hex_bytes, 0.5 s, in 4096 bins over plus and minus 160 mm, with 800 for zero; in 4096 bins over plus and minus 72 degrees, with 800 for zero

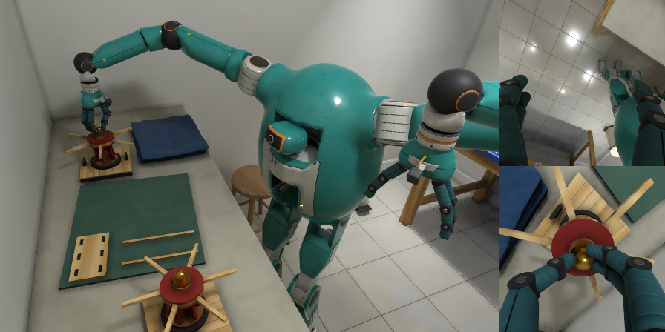R -517 622 1111, 0 100 -3, -43 -3 -90, 15, tips 0 -17 144, 12 12 145, -12 18 147. L 317 426 492, 0 100 0, -74 0 67, 126, tips 0 75 145, 12 -74 147, -12 -74 147. Base. Camera 792, 2 57 82, 100 -4 0

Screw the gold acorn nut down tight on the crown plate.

8018088017FC7EF940E588006DE88180087782A80092586B800800800800800800000800800800800800800800800800800800800
